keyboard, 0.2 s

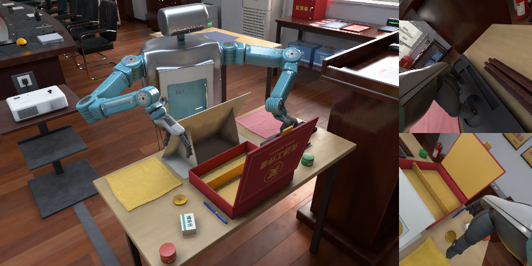R -114 650 933, 0 100 0, 80 0 -60, 96, tips 15 -12 123, 21 106 124, 4 106 125. L 401 826 1264, 0 100 1, -80 1 -60, 24, tips 16 -19 107, 16 -74 107, 6 -44 75. Base. Camera 854, -3 53 85, 100 5 0

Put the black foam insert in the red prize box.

L> x8 thumb 1 -7 -2 index 2 7 -2 middle 0 0 -2
